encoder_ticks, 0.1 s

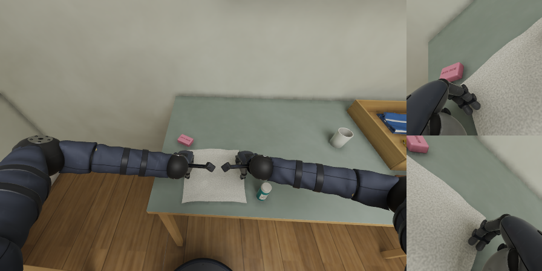R joints 52 45 -88 109 18 -65 80, 500 -156 36, 0 0 -100, 100 2 0, 47, tips 15 16 124, 24 78 125, 6 77 125, -10 40 66, -21 39 60. L joints 69 28 -108 103 24 -68 96, 501 60 38, 0 0 -100, -100 5 0, 47, tips 15 -16 125, 24 -78 125, 6 -78 126, -10 -40 66, -22 -39 60. Torso joints 808. Base. Head 0 49. Camera 128 0 677, 66 0 -75, 0 -100 0
2644,2556,1046,3286,2257,1307,2956,47,15,16,124,24,78,125,6,77,125,-10,40,66,-21,39,60,2833,2363,816,3224,2319,1278,3145,47,15,-16,125,24,-78,125,6,-78,126,-10,-40,66,-22,-39,60,808,0,0,2048,2048,2602

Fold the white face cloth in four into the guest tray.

2640,2554,1045,3279,2252,1313,2957,47,15,16,124,24,78,125,6,78,125,-10,40,66,-21,39,60,2826,2361,815,3216,2313,1283,3146,47,15,-16,125,23,-78,125,6,-78,126,-10,-40,66,-21,-39,59,808,0,0,2048,2048,2602
